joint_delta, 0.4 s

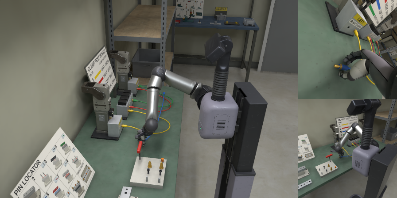R joints 117 19 42 117 82 80 -20, 426 -113 867, 0 0 -100, 37 -93 0, 29, tips 11 19 105, 21 59 105, 5 61 105, -8 35 51. Torso joints 769. Base. Camera 462 1238 1893, -5 -88 -48, -100 5 1

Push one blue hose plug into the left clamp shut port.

R508503503505505503496499t501500500i499500500m500499500r500499504 B500500500
